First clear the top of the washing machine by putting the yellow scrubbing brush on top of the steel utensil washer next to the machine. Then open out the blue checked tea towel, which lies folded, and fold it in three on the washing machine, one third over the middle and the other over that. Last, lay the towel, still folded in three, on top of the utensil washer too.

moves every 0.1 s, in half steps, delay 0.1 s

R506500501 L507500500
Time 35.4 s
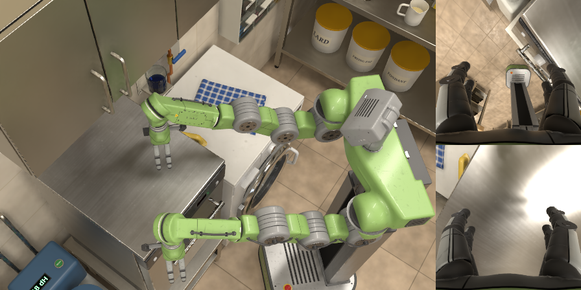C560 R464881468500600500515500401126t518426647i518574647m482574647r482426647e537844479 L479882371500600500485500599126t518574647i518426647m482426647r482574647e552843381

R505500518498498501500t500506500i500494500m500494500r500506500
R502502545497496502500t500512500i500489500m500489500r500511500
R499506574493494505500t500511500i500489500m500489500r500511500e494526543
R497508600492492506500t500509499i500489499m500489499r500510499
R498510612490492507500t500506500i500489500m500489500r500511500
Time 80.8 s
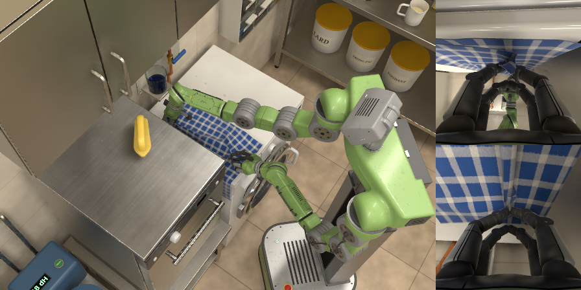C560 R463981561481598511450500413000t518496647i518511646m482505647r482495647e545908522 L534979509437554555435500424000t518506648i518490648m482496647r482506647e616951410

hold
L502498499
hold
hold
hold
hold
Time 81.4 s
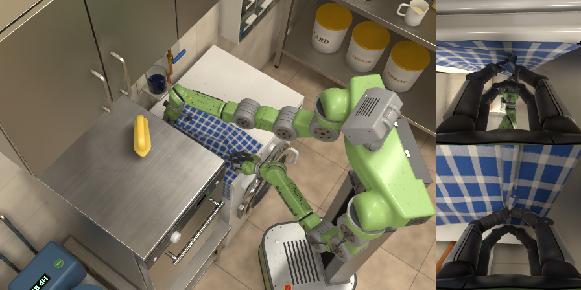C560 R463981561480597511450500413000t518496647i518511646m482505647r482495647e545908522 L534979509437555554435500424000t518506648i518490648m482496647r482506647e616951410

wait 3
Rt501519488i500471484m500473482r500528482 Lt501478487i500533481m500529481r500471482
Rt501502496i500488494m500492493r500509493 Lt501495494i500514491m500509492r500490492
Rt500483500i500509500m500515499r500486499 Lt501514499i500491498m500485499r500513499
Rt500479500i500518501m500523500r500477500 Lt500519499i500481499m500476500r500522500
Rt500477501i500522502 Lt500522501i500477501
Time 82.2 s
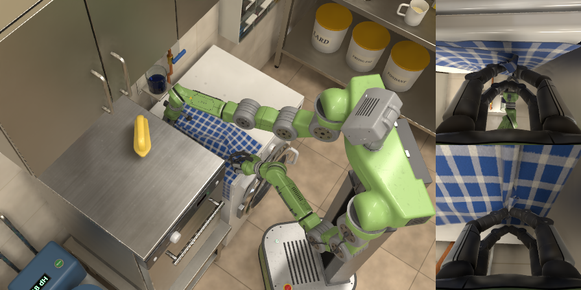C560 R463981561480597511450500413001t518492645i518509645m482507645r482494645e545908522 L534979509437555554435500424002t518509646i518492645m482494645r482507645e616951410

Rt500489500i500513501m500513501 Lt500512500i500486501
Ri500504500 Lt500504500i500495500
Rt500501500
Lt500499500
hold
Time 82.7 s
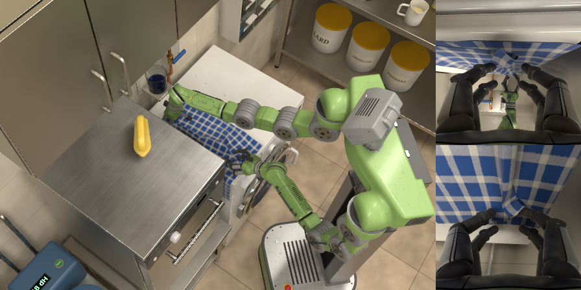C560 R463981561480597511450500413040t518472646i518528646m482528646r482472646e545908522 L534979509437555554435500424041t518529647i518472646m482472647r482528647e616951410

hold
hold
R490498483 L493500480
R477498465 L484500460
R470486458501500502500 L478490452499498498500
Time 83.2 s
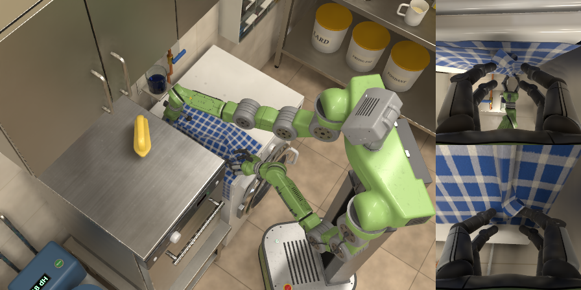C560 R462981560480597511450500413040t518472646i518528646m482528646r482472647e544907521 L534979508437555554435500424041t518528647i518472646m482472647r482528647e616951410

R476474463502498503500 L483478458
R504460495503500508500 L504464495
R539456531503504508500 L528464536501504502500
R566472559502508506500 L545474571505508507500
R575490575502510503500 L556496586508512511500
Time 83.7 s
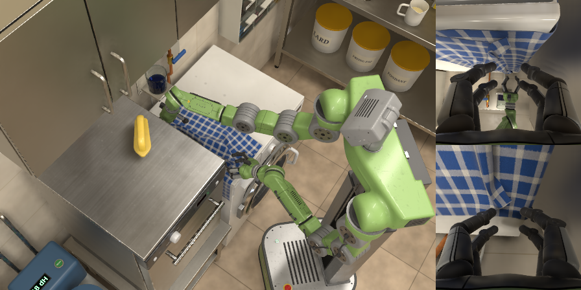C560 R461973558476596514449500414040t518472646i518528646m482528646r482472646e549913519 L534972506437555555434501425041t518528647i518472646m482472647r482528647e617951410

R577504578500512500500 L558506586511514512500
R571508572500512500500 L554512580513512511500
R554524552502508499500 L542524559511510509500
R537540535502506499500 L529536538507508507500
R525546524 L522540524503506505500
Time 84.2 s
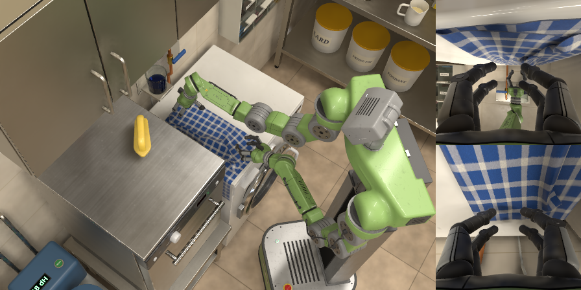C560 R478977577477596516442500419040t518472646i518528646m482528646r482472646e559920525 L546976527438543566427500432041t518528647i518472646m482472647r482528647e617951415

R521538522500504500500 L519534521504506502500
R530522535499508498500 L530522532504506502500
R540506550498510497500 L541506547505508504500
R546502558498510497500 L546502555502510503500
R548502561499510498500 L546502558502510503500
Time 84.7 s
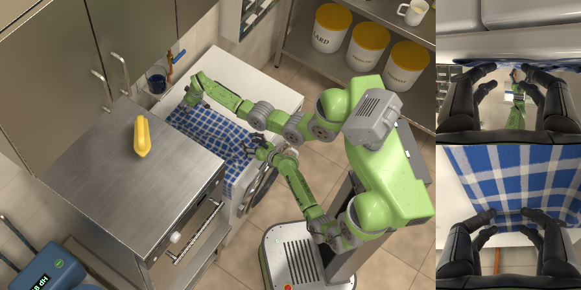C560 R486984587479596517436500423039t518473646i518529646m482528646r482472646e561920531 L554982537441539571423500436040t518528647i518472646m482472647r482528647e618950421

R547502560499510498500t501498501 L546502558503510500500
R546502558498510497500 L545502556502510499500i500499501
R546502558498510497500 L544502555500508500500
R547502560498510497500t500496501 L545502556501508502500
R549502559499508498500 L545502556500508500500t500499500i500498501
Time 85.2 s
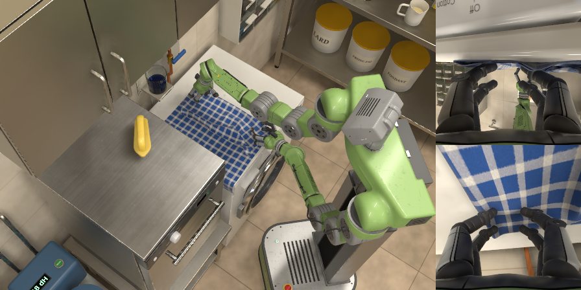C560 R498984604483597516429499429038t519474646i518528646m482528646r482472646e564915540 L566982553447537576418500443039t518528647i518473646m482472647r482528647e618946433

R549502559502506499500 L546502558499508498500
R548502557504502502500t500496501i500500501 L546502558499508498500
R546496555t500496501 L544498555497508500500t501499500i500497501
R537474542502498503500t500495501 L534482542497506500500
R519450523502498503500 L519462523i500497500
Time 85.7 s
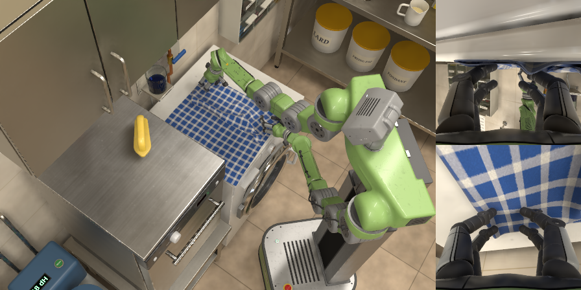C560 R510983619483597517427500431041t519471647i518528647m482528646r482472646e569912548 L578982569452538579414500448039t519528647i518473647m482472647r482528647e620938446

R491436484t500501500 L491448484502498499500i500499500
R463436448500500497500t500503499i500500499 L466452445503496500500t499501500i500501499
R445454422498500497500 L449466421501492502500
R435472416499496498500 L442480414501490502500
R434490417500492500500 L440492415501490502500
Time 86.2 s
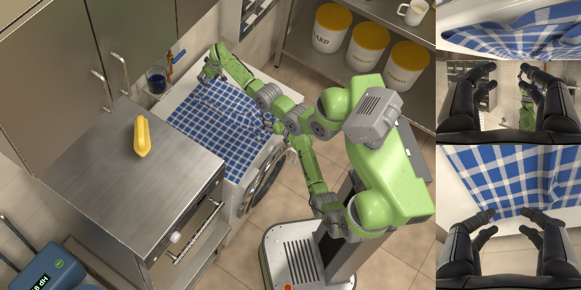C560 R502970610483597517428500431040t519472646i518528646m482528646r482472646e565912541 L571972559449538578416500445040t518528647i518472647m482472647r482528647e619945432

R435496419501488502500e475502461 L439498418500488500500e495516469
R437498417502486503500 L439498418499486498500e496520449
R437498415502484503500 L440498415496486498500
R436498413502484503500 L440500412494486495500
R437494415502486506500 L440496415493484493500
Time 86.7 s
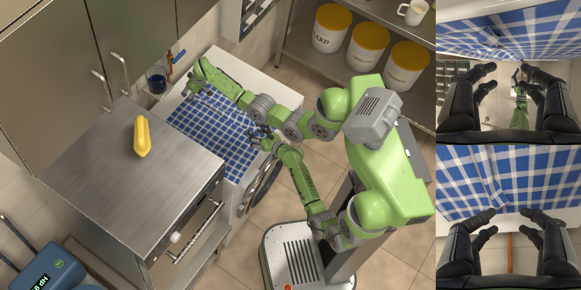C560 R486970590480597517436500423040t519472646i518528646m482528646r482472646e559915531 L556972538443540572422500437040t518528647i518472646m482472647r482528647e618950420

R437502415501486504500 L437498415490484493500
R437506417502486503500 L437498417487484489500
R437512417502486503500 L439498421485484486500
R441516420500486503500 L441500424484484484500
R451512434500488503500 L452500436487486485500
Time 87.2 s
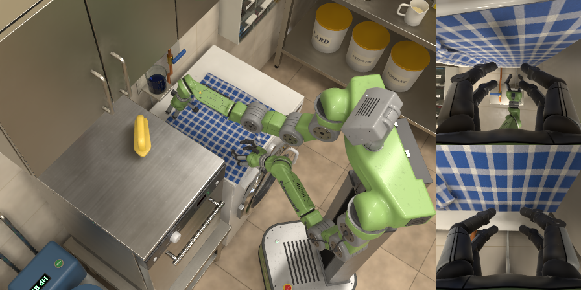C560 R466972565475596516448500415040t519472646i518528646m482528646r482472646e550914520 L537972513438554557432500426040t518528647i518472646m482472647r482528647e615950412

R465506451501492502500 L465498454490488490500
R483502473501496502500 L483498476
L497498492497498500500
hold
hold
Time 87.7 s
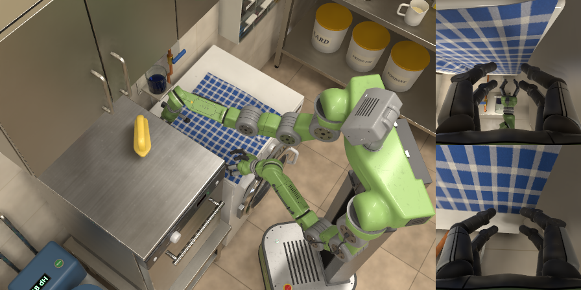C560 R459974556474595515452500412040t519472646i518528646m482528646r482472646e547913517 L530972504438561550437500422040t518528647i518472646m482472647r482528647e614949412

hold
hold
R491508480501500502500 L496510483499498498500
R479520463 L489522471499496498500
R473530455502502503500 L485530462498494497500
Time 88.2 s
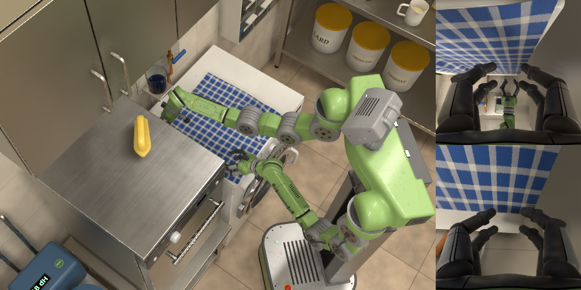C560 R457975554473595515452500412040t519472646i518528646m482528646r482472646e546913516 L529974503438562548438500422040t518528647i518472646m482472647r482528647e614950411

R472534454502502506500 L485536462498494497500
R484534470 L493538476
R496530488 L500532490
R504516499 L503516498
R506502501 L503504500
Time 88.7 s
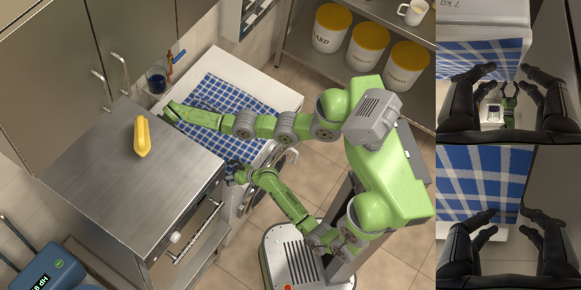C560 R452984546471594516451500413040t519472646i518528646m482528646r482472646e543913513 L527982496438564546440500420040t518528647i518472646m482472647r482528647e615951408

R511502509t500500501 L505504504
R516502516t500499501 L510504507
R519502521 L513504511i500497501
R521504522t500496501 L514504512
R522504521 L514504512i500495502
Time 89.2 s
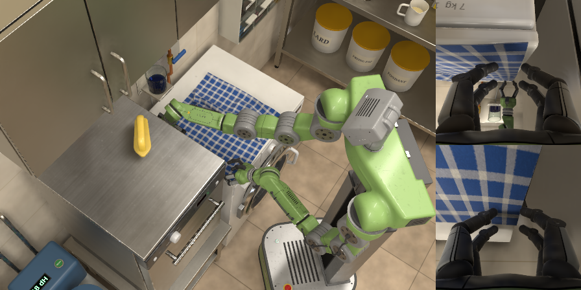C560 R454984550470594516451500413038t518475646i518529646m482528646r482472646e546915514 L528982498438563546440500420038t518529647i518475646m482472647r482528647e615951409

R521504519t500495501 L513504511t501499500i500494502
R515504514i500492499 L507504507
Rt500495501i500487498 Li500493502
Rt500501500i500492498m500496499r500505499 Li500493502
Rt500507498i500486497m500489497r500511497 Lt500498500i500493502
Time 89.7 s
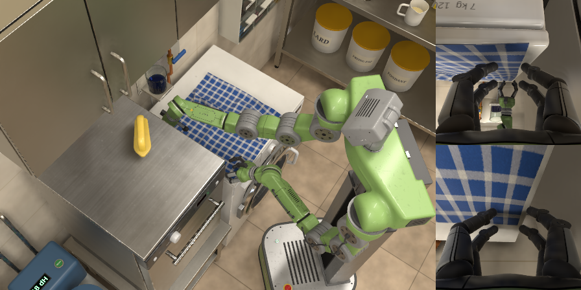C560 R456984552470594516451499413050t518473646i518539648m482528646r482472646e547916515 L529982500438563546440500420038t519529647i518474646m482472647r482528647e615951410

Rt500512497i500478495m500482495r500518495 Li500492502
Rt500512497i500475495m500484495r500516495 Li500492501
R510500503502500499500t500492502i500486499m500510503r500490503
R509498506t500488503i500485499 Li500492501
R509498506i500482499m500515504 L506504501i500492501
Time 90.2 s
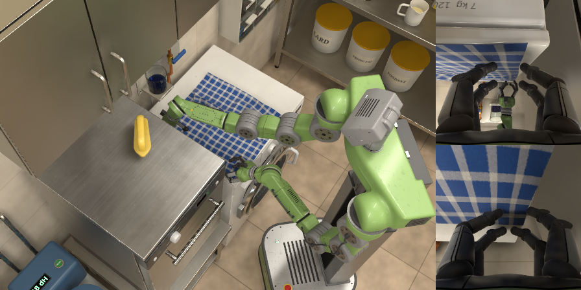C560 R456984552470594516450499413045t518479645i518540647m482518644r482482644e547917515 L529982500438563546440500420038t518527647i518473646m482472647r482528647e615951410

Ri500479498 Lt500501500
Rt500496501i500477497
R503498500500500500500i500474496 L502498499500500500500
R503498500i500473495
Rt501498501i500472493 Li500497501
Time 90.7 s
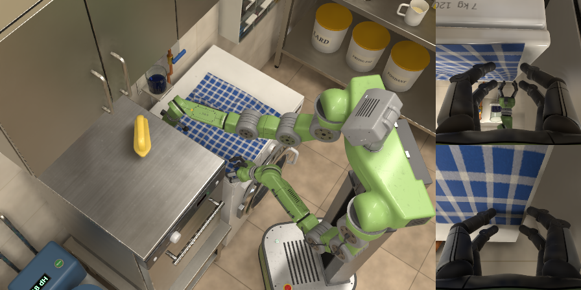C560 R456984552470594516450498413051t518471647i518538649m482528647r482472647e547916515 L529982500438563546440500420044t518528647i518468647m482472647r482528647e615951410

Ri500471492 Li500499501
Rt501500500i500470491 L503500500i500501501
Rt501501500i500469491 Li500502500
R510500510495498503500t500502500i500468490 Li500503500
R512502514489498505500i500467489
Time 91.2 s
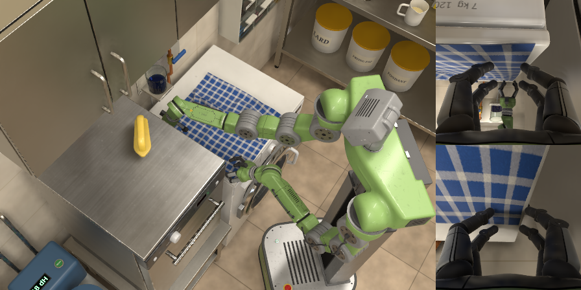C560 R456983552470594515450498413051t519469647i518536648m482528647r482472647e548916516 L529982500438563546440500420044t518528647i518467648m482472647r482528647e615951410

R515502514489498505500t500502500i500487496 Li500504499
R515502514i500513505 Li500504499
R514504512i500519507 L500500497
R511504509502500499500t500496501i500516505 L499500496
R511504505507500495500t500495501 Li500503500
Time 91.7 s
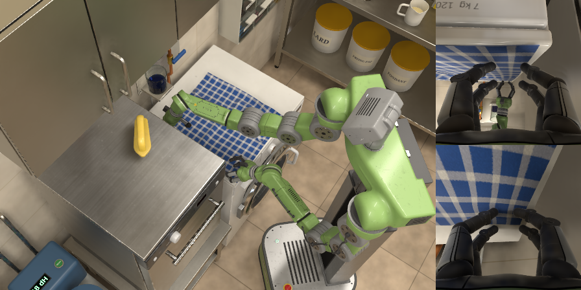C560 R459983556467594510451492413030t519476646i518522646m482528647r482472647e550918518 L530982500438563546440500420041t518528647i518471647m482472647r482528647e615951410

R508506504513500494500t500494502
R506506501511500495500t500493502
Li500502499
Rt500495501
Rt500496500
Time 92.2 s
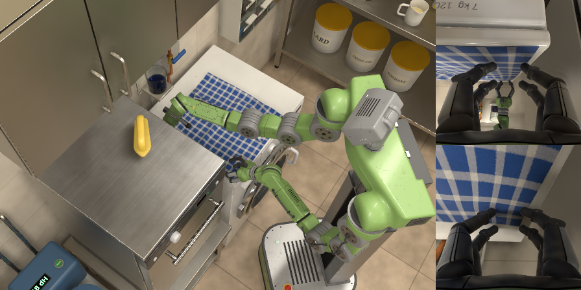C560 R459984556470594516451500413040t518471647i518528647m482528647r482472647e549917517 L530982500438563546440500420038t518528647i518473646m482472647r482528647e615951410

R504506499502500499500t500501500i500498500m500498500r500503500 Lt500498500i500502500m500502500r500498500
R504504499508500494500t500504499i500495499m500495499r500505499 L499496498t500496499i500505499m500506499r500494499
R503502498516500491500t500515496i500482495m500483495r500518495 L498492497t500494499i500508499m500509498r500491498
R502502496514500492500t500522492i500471489m500472489r500528488 L495492493t500500501i500499501m500501500r500500501
R501502494t500522492i500470488m500471488r500529487 L495496489t500502501m500497501r500503501
R500498493500500500500t500493503i500510504m500511504r500489504 L499500491m500496501
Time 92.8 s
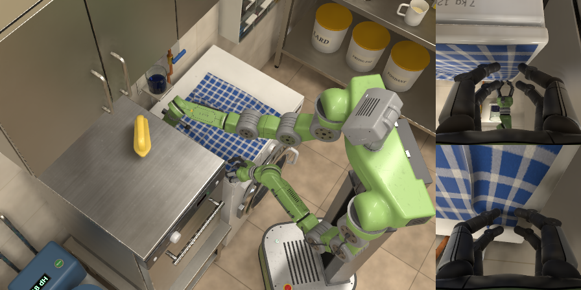C560 R459984556475594524451509413002t518489642i518507640m482507640r482493640e547916515 L528982499438563546440500420031t518524647i518477646m482477646r482523646e615951409

Rt500486506m500517507 L502502496500500500500i500498500
Ri500519507
Ri500511503
Ri500509503r500497501
R502498499i500508503
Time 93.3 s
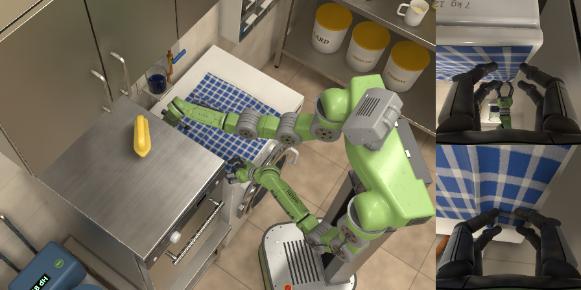C560 R459984556475594523451508413025t518478646i518519645m482522646r482478646e547916515 L528982499438564546440500420036t518526647i518474647m482474647r482526647e615951409

Rt500498500i500511503m500503500r500497500
R503494498493500505500t500496500i500513502m500504500r500496500
R503490498486500508500t500496500i500513502m500504500r500496500
R497490490487500506500
R490490483i500500499
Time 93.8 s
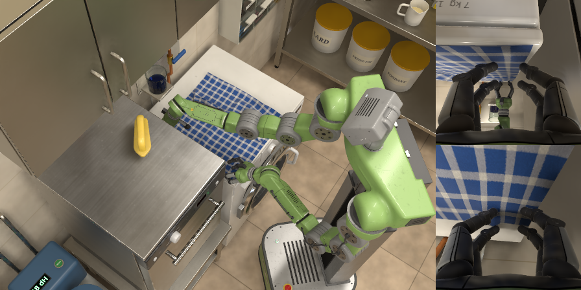C560 R459983556472594518451503413040t518474647i518531648m482526646r482474646e548917516 L528982499438564546440500420036t518526647i518474647m482474647r482526647e615951409

R489496481i500495499
R491500484i500494499
R497502490
hold
hold
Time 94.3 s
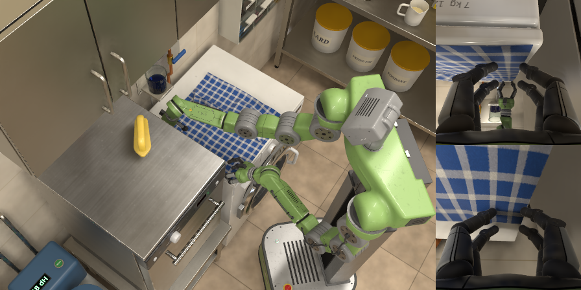C560 R456983552471594516451500413039t518473647i518528647m482527646r482473646e546915515 L528982499438564546440500420036t518526647i518474647m482474647r482526647e615951409

hold
hold
R501500494
R500504493 L500502497
R500506493
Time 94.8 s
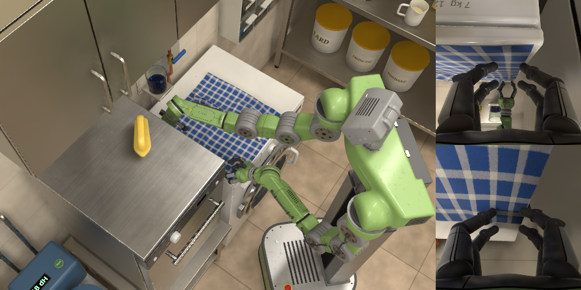C560 R456983552471594516451500413038t518473647i518527647m482527646r482473646e546915515 L528982499438564546440500420036t518526647i518474647m482474647r482526647e615951409

R502506496 L503502498
hold
R504504499
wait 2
Rt500505500i500496500m500495500r500505500 L502502499t500494500i500505500m500505500r500494500
hold
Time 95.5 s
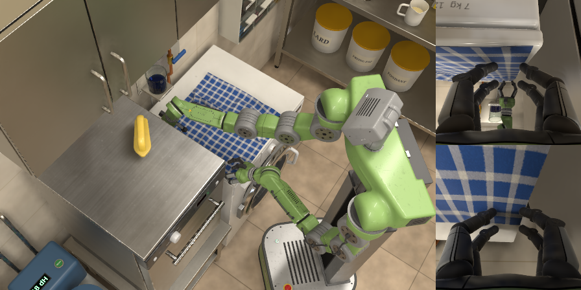C560 R455984551471594516451500413037t518473646i518526646m482527646r482473646e546914515 L528982499438563546440500420036t518526647i518474646m482474647r482526647e615951409

Rm500495500r500505500 Lt500494500m500505500r500494500
Rt500505500i500496500m500495500r500505500 Lt500494500i500505500m500505500r500494500
Rt500505500i500496500m500495500r500505500 Lt500494500i500505500m500505500r500494500
Rt500505500i500496500m500495500r500505500 Lt500494500i500505500m500505500r500494500
Rt500505500i500496500m500495500r500505500 Lt500494500i500506500m500505500r500494500
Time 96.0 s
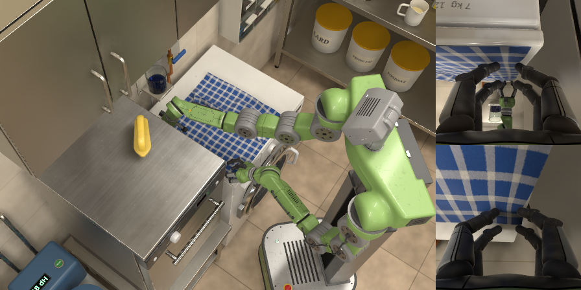C560 R455984551471594516451500413026t518479647i518522646m482519646r482481647e545914515 L528982499438563546440500420021t518516647i518479647m482482647r482516647e615951409

Rt500505500i500496500m500495500r500505500 Lt500494500i500506500m500505500r500494500
Rt500506500i500496500m500495500r500505500 Lt500494500i500506500m500505500r500494500
Rt500506500i500496500m500495500r500505500 Lt500494500i500506500m500505500r500494500
Rt500506499i500495500m500495500r500505500 Lt500494499i500507499m500505499r500494499
Rt501506499i500495500m500495500r500505500 Lt500493499i500507499m500505500r500494499
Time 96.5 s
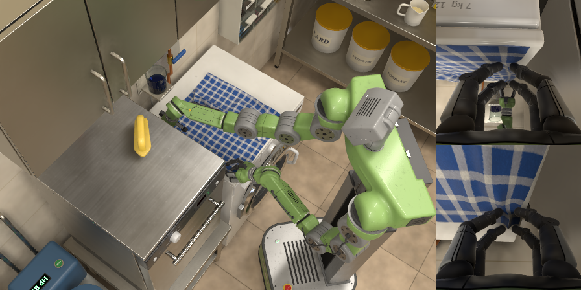C560 R455984551471594517451500413016t518485647i518517646m482512647r482488647e545914515 L528982499438563546440500420008t518507647i518484648m482489647r482508647e615951409

Rt501506500i500495500m500495500r500505500 Lt500494500i500507499m500505500r500494500
Rt500505500i500495500m500495500r500505500 Lt500496500i500506499m500505500r500495500
Rt500505500i500495500m500495500r500505500 Li500506500m500506500
Rt500506500i500495500m500494500r500506500 Li500506500m500508499r500495499
Rt500506499i500494499m500493499r500507499 Li500507499
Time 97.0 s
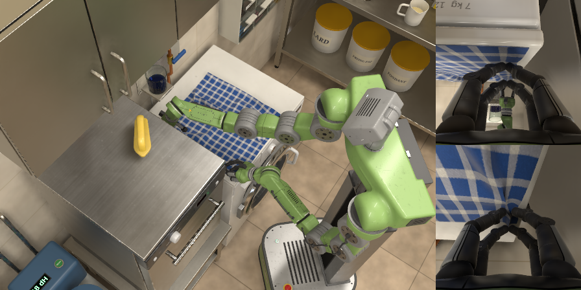C560 R455984551471594516451500413006t518491647i518513647m482507647r482493647e545914515 L528982499438563546440500420000t518501647i518489647m482492648r482505648e615951409

Rt500507500i500494500 Li500508499
Rt500506499i500494499 Li500509499m500507498
Rt500504499i500494499
Rt500508496i500490496m500487495r500513495 Lt500496498i500506497m500507497r500493497
Rt500516491i500478489m500475487r500525487 Lt500487494i500518491m500519490r500481490
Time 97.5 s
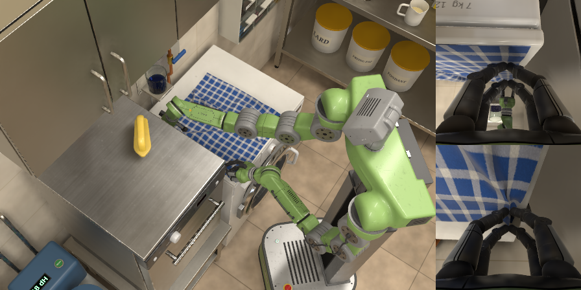C560 R455983551471594516451500413000t518495648i518510648m482506649r482494649e545914515 L529982499438563546440500420000t518503648i518491649m482494649r482506649e615951409

Rt500524486i500468481m500465478r500535478 Lt500480488i500529482m500530481r500470481
Rt500525485i500466479m500464475r500536475 Lt500475485i500536477m500537475r500463475
Lt500476485i500536477
Lm500536476
hold
L500504497
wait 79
R503502498 L500494497t500477486r500464476
R503500498 L500486497499500498500t500487491i500525485m500525484r500475484
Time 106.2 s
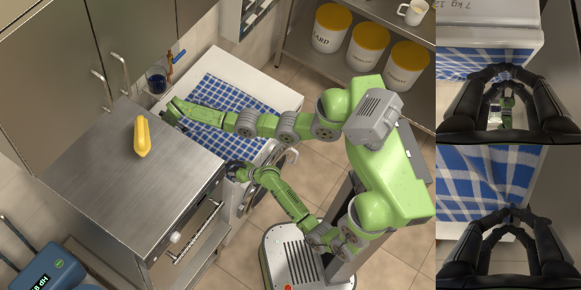C560 R455983551471594516451500413000t518495647i518510647m482505648r482495648e545914515 L528982499438564546440500420000t518501647i518492648m482495648r482505648e615951409

R503498498 L498484501497500495500t500508498i500502495m500500495r500500495
L498492504491500491500t500525500i500482498m500479498r500521498
L498496504489500488500t500521500i500478500m500477499r500524499
R503498498t500519489i500474486m500472483r500528483 L498500504490502485500t500519501
Rt500513494i500482492m500480490r500520490 L498500504488502484500m500490501
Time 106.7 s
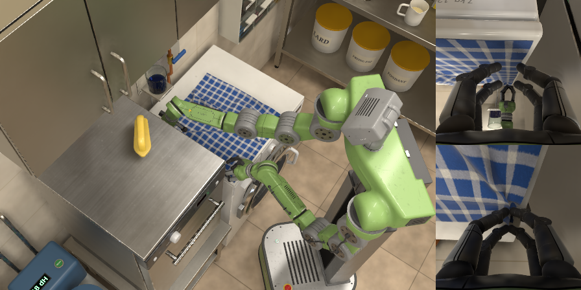C560 R455983551471594516451500413000t518495647i518510647m482505648r482495648e546915515 L528981500444572542440500420034t518525646i518474646m482475646r482525646e610948414

L497502502488500484500
L497500502491500487500i500499500
L498500504492502489500m500499500
L500500503493502490500
L500500500495500493500
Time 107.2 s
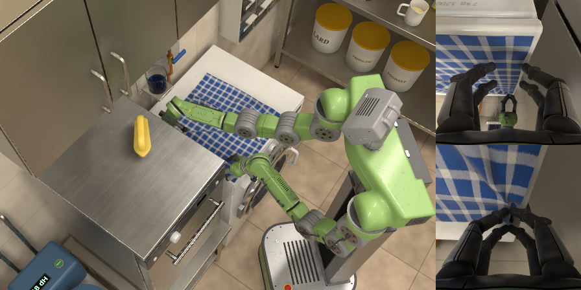C560 R455983551471594516451500413000t518495648i518510647m482505649r482495649e546915515 L527981501454582535439500421042t518529647i518471646m482471647r482529646e605944420

hold
Rt500514493r500521489
Rm500479489
Rm500480489r500520489
hold
L504504502
L503508505
L502510503
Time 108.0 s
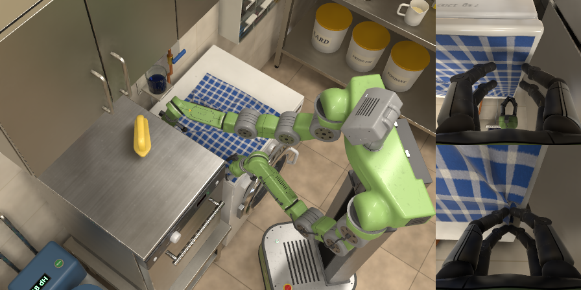C560 R455983551471594516451500413000t518495648i518510647m482505648r482495648e546915515 L527982501455582535439500421042t518529647i518471646m482471647r482529646e604944421

L503508500
hold
L503506498
hold
Lt501499500i500499501
Lt501497500i500502501m500503500r500498500
Lt500495500i500504500m500505500r500496500
Lt500495500i500505500m500505500
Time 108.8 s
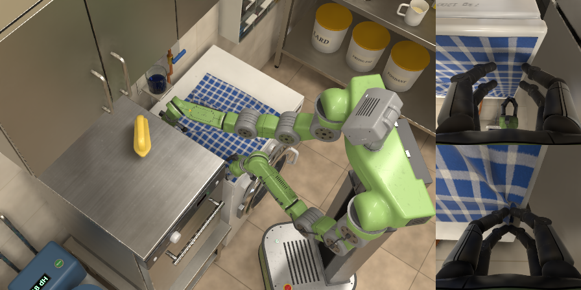C560 R455983551471594516451500413000t518495648i518510647m482505648r482495648e546915515 L527983502455582535439500421040t518528647i518472647m482473647r482528646e604944421

Lt500495500m500505500r500496500
Lt500495500i500505500m500505500r500496500
Lt500495500i500505500m500505500r500496500
Lt500494500i500505500m500505500r500496500
Lt500494500i500505500m500505500r500496500
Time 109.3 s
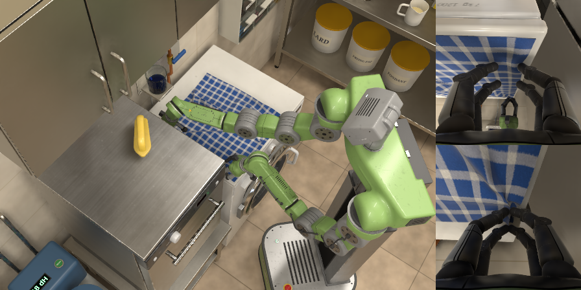C560 R455983551471594516451500413000t518495648i518510647m482505648r482495648e546915515 L527983502455582535439500421031t518522647i518475647m482480647r482522646e604944421

Lt500494500i500505500m500505500r500496500
Lt501494499i500505500m500505500r500496500
Lt501494499i500505500m500505500r500496500
Lt500494500i500506500m500505500r500496500
Lm500505500r500496500
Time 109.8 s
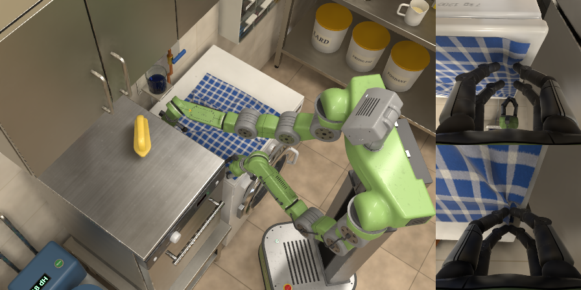C560 R455983551471594516451500413000t518495648i518510647m482505648r482495648e546915515 L527983502455582535439501421018t519513646i518479647m482488647r482516646e604944421

Lt500496500i500506500m500505500r500496500
Lt500495500i500506500m500505500r500496501
Lt500495500i500506500m500505500r500496501
Lt500495500i500507499m500505500r500495500
Lt500495500i500507499m500506500r500494499
